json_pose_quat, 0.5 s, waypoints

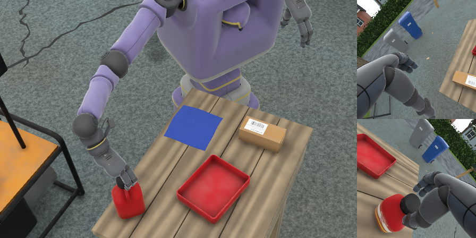R 511 -686 979, 0 0 -100, 97 23 0, 55, tips 17 5 105, 26 76 107, 7 76 107. L 482 -34 1192, 0 0 -100, -100 0 0, 83, tips 17 11 104, 26 -92 107, 7 -92 107. Camera 1289 -881 2112, -58 30 -75, 52 85 -6
{"right": {"position": [0.511, -0.686, 0.979], "rotation": [0.002, 0.621, 0.784, 0.000], "gripper": 0.055, "thumb": [0.017, 0.005, 0.105], "index": [0.026, 0.076, 0.107], "middle": [0.007, 0.076, 0.107]}, "left": {"position": [0.482, -0.034, 1.192], "rotation": [0.000, -0.708, 0.706, 0.001], "gripper": 0.083, "thumb": [0.017, 0.011, 0.104], "index": [0.026, -0.092, 0.107], "middle": [0.007, -0.092, 0.107]}}

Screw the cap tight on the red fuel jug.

{"right": {"position": [0.514, -0.685, 0.979], "rotation": [0.002, 0.622, 0.783, 0.000], "gripper": 0.038, "thumb": [0.017, 0.013, 0.105], "index": [0.026, 0.066, 0.107], "middle": [0.007, 0.066, 0.107]}, "left": {"rotation": [0.000, -0.708, 0.706, 0.000]}}
